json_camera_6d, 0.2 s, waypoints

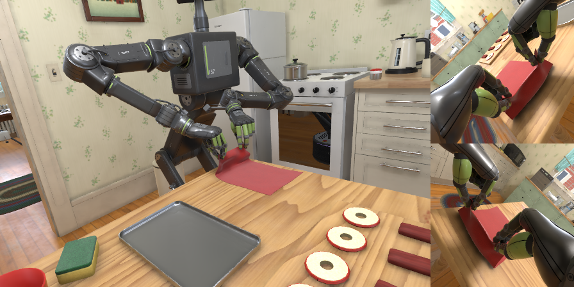R 20 38 891, 43 88 21, 88 -35 -33, 0, tips 15 37 125, 24 48 125, 6 49 127, -10 41 57, -22 41 51. L 100 7 962, 19 98 -2, -20 6 98, 0, tips 17 -37 125, 25 -49 125, 5 -45 124, -10 -43 56, -22 -42 51. Camera 383, -10 -95 -31
{"right": {"position": [0.020, 0.038, 0.891], "rotation": [0.212, -0.323, 0.922, 0.877, -0.354, -0.325], "gripper": 0.000, "thumb": [0.015, 0.037, 0.125], "index": [0.024, 0.048, 0.125], "middle": [0.006, 0.049, 0.127], "ring": [-0.010, 0.041, 0.057], "little": [-0.022, 0.041, 0.051]}, "left": {"position": [0.100, 0.007, 0.962], "rotation": [-0.961, 0.181, -0.210, -0.202, 0.062, 0.977], "gripper": 0.000, "thumb": [0.017, -0.037, 0.125], "index": [0.025, -0.049, 0.125], "middle": [0.005, -0.045, 0.124], "ring": [-0.010, -0.043, 0.056], "little": [-0.022, -0.042, 0.051]}}

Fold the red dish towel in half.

{"right": {"position": [0.010, 0.043, 0.904], "rotation": [0.213, -0.318, 0.924, 0.840, -0.423, -0.339], "gripper": 0.000, "thumb": [0.017, 0.056, 0.119], "index": [0.022, 0.042, 0.123], "middle": [0.005, 0.039, 0.122], "ring": [-0.010, 0.043, 0.056], "little": [-0.021, 0.041, 0.051]}, "left": {"position": [0.089, 0.011, 0.977], "rotation": [-0.961, 0.184, -0.208, -0.201, 0.057, 0.978], "gripper": 0.000, "thumb": [0.016, -0.052, 0.120], "index": [0.022, -0.041, 0.123], "middle": [0.005, -0.040, 0.121], "ring": [-0.010, -0.044, 0.056], "little": [-0.021, -0.041, 0.051]}}
